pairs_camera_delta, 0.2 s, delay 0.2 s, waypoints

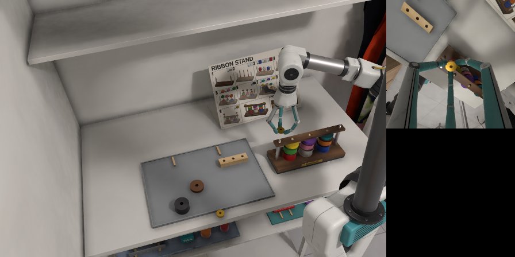R 341 5 1345, 6 71 70, 91 -33 25, 23, tips 0 -16 198, 16 10 199, -17 10 199. Base. Camera 1133, -7 -71 -70

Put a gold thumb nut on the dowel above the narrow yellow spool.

position x=+19 y=+24 z=-32 rotation rx=-1.3 ry=-9.2 rz=-9.0 grip=-14 thumb thumb_x=+0 thumb_y=+14 thumb_z=-5 index index_x=-16 index_y=-13 index_z=-7 middle middle_x=+17 middle_y=-11 middle_z=-7 | base forward=+0 left=+0 turn_left=+0.0
